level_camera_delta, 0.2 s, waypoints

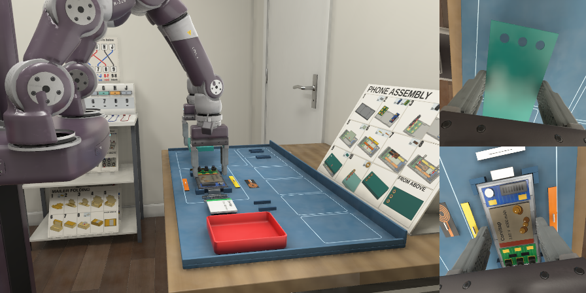R -28 279 922, 1 100 0, -99 1 -17, 67. L -70 247 1160, 0 100 0, 99 0 17, 75. Base. Camera 324, 0 22 97, 100 1 0

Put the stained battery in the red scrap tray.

R501504500500500500503 L500500500500500500490 B500500500
